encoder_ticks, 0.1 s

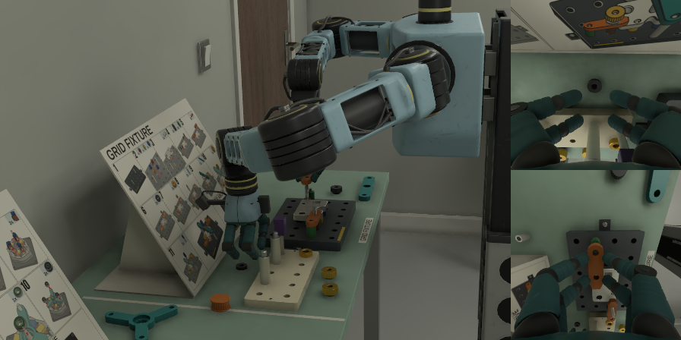R joints 90 37 -98 130 84 -84 -86, 318 -77 95, 0 0 -100, -100 0 0, 16, tips 19 -16 130, 19 16 130, -19 17 130, -19 -16 130. L joints 78 61 -99 121 -103 78 -29, 375 218 21, -5 0 -100, 0 -100 0, 31, tips 19 23 109, 19 -24 109, -19 -24 109, -19 24 109. Torso joints 729. Base. Camera 17 1439 596, 25 -92 -30, -97 -25 -5
3069,2473,931,3532,3008,1092,1065,16,19,-16,130,19,16,130,-19,17,130,-19,-16,130,2934,2745,925,3423,879,2938,1719,31,19,23,109,19,-24,109,-19,-24,109,-19,24,109,729,0,0,2048

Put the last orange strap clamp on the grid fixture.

3065,2466,929,3526,3005,1094,1072,1,19,-4,125,19,-4,121,-19,-4,121,-19,5,122,2934,2745,925,3423,879,2938,1719,31,19,23,109,19,-24,109,-19,-24,109,-19,24,109,729,0,0,2048
